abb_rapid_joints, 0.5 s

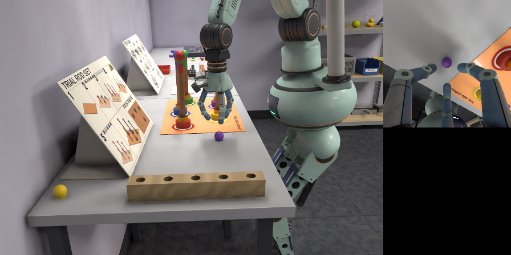R joints -42 30 115 -10 31 130, 311 297 79, -1 -1 -100, 17 -98 1, 48, tips 0 -32 146, 28 16 147, -28 16 147. Torso joints 285. Base. Camera 391 1320 433, 1 -94 -35, -100 1 -4
MoveAbsJ [-41.9,29.7,115.2,-9.5,30.9,129.9], vmax, fine, tool0;
g_MoveTo 48.1;
Set_thumb [0.0,-31.9,146.3];
Set_index [27.8,15.9,146.6];
Set_middle [-27.9,16.1,146.9];
Set_torso [284.6];
Set_base [0.0,0.0,0.0];

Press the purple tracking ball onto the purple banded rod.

MoveAbsJ [-41.6,32.6,115.1,-10.3,27.5,130.5], vmax, fine, tool0;
Set_thumb [0.0,-31.5,146.3];
Set_index [27.4,15.5,146.6];
Set_middle [-27.7,15.5,146.8];
Set_base [-0.2,0.0,0.0];
